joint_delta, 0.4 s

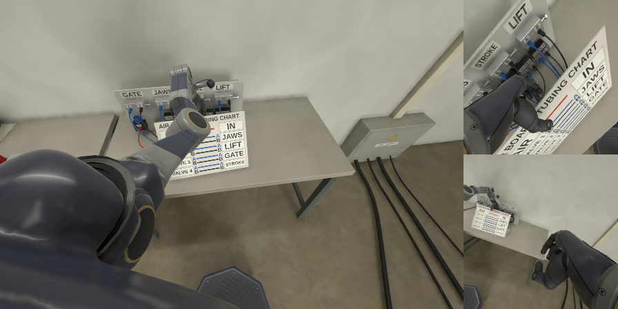R joints 82 82 -36 61 113 -113 -31, 382 -477 1433, 1 44 -90, 82 51 26, 10, tips 18 30 106, 17 65 108, 7 44 74, -10 40 66, -21 39 59. L joints 21 72 50 23 -38 -76 -16, 609 469 1097, -34 -24 -91, -86 -32 40, 63, tips 15 -7 125, 21 -86 126, 4 -85 126, -13 -86 122, -27 -87 110. Torso joints 821. Base. Head 28 52. Camera 101 34 1675, 54 29 -79, 47 -88 0

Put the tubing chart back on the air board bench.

R500500500500500500500499t500500500i500499500m500500500r500500500l500500499 L449504493631516451466501t500501500i500500500m500500500r500500500l499497499
